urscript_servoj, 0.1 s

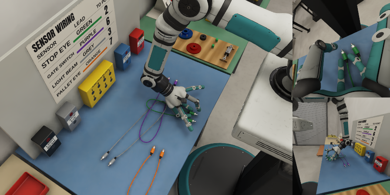R joints -7 68 100 -4 64 -1, 330 17 30, -77 -15 -62, 61 12 -78, 40, tips 0 -29 147, 113 -36 129, 17 22 146, -17 22 146, -112 -36 129. Torso joints 830. Base. Camera 207 618 958, 30 -49 -82, -86 -51 -1
servoj([-0.1180, 1.1831, 1.7458, -0.0688, 1.1109, -0.0215])
rq_move(191)
set_thumb([0.000, -0.029, 0.147])
set_index([0.113, -0.036, 0.129])
set_middle([0.017, 0.022, 0.146])
set_ring([-0.017, 0.022, 0.146])
set_little([-0.112, -0.036, 0.129])
set_torso([0.830])
set_base([0.000, 0.000, 0.0000])

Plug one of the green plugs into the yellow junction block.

servoj([-0.1172, 1.1922, 1.7435, -0.0698, 1.1127, -0.0202])
rq_move(193)
set_thumb([0.000, -0.025, 0.147])
set_index([0.112, -0.037, 0.129])
set_middle([0.014, 0.021, 0.147])
set_ring([-0.015, 0.022, 0.147])
set_base([0.000, 0.000, -0.0002])
